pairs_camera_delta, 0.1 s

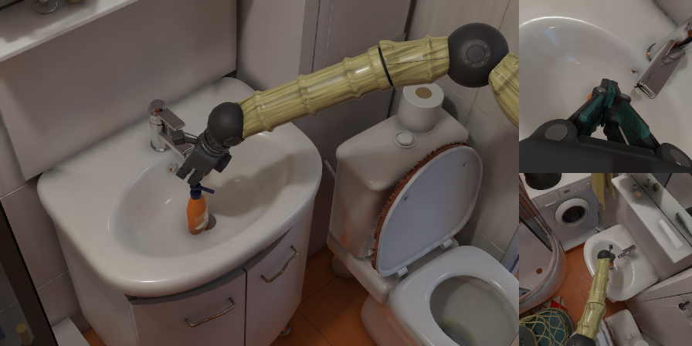R -157 5 1634, -42 44 79, 39 -70 59, 0. Camera 1317, 3 -64 -77

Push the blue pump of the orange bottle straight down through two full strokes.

position x=+0 y=+9 z=+10 rotation rx=+0.0 ry=+0.0 rz=+0.1
